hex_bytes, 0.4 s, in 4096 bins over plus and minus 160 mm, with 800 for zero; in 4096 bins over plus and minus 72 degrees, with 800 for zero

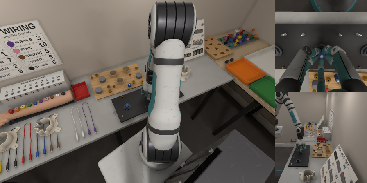R 80 765 532, 0 100 0, -88 0 48, 19, tips 0 -16 147, 17 -6 147, 11 15 147, -10 14 147, -16 -5 146. Base. Head -37 54. Camera 816, 0 80 59, 100 0 0

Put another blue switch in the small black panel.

7F9800880800800800F9E800800800800800800800800800800800800800800800800800800800800
